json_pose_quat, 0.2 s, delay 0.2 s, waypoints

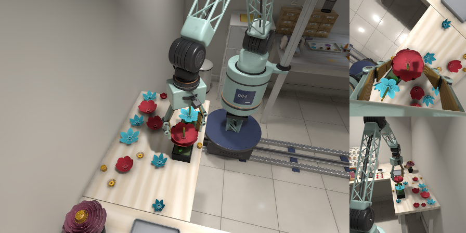R 726 -302 156, 0 0 -100, 51 -86 0, 121. Base. Camera 1278 -208 788, -69 -17 -70, -23 97 0
{"arm": {"position": [0.726, -0.302, 0.156], "rotation": [0.000, -0.964, -0.266, -0.001], "gripper": 0.121}, "base": [0.000, 0.000, 0.000]}

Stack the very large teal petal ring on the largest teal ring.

{"arm": {"position": [0.726, -0.302, 0.173], "rotation": [0.002, -0.962, -0.273, 0.001]}}
